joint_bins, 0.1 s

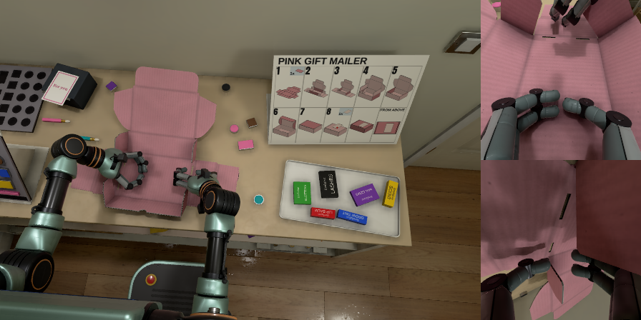R joints -13 -5 104 31 -60 -108, 470 -96 37, 54 50 -68, -26 87 42, 27, tips 0 -23 129, 12 22 130, -12 22 131. L joints 10 -4 79 38 -89 -3, 461 52 12, -2 -67 -75, -100 5 -2, 3, tips 0 11 129, 12 -9 130, -12 -9 130. Torso joints 766. Base. Camera 165 -270 1004, 34 2 -94, 7 -100 0

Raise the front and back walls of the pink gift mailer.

135 134 135 130 106 151 56 128 128 128 128 128 128 128 128 128 128 128 128 128 128 128 26 128 128 128 128 128 128 128 128 128 128 128 128 128
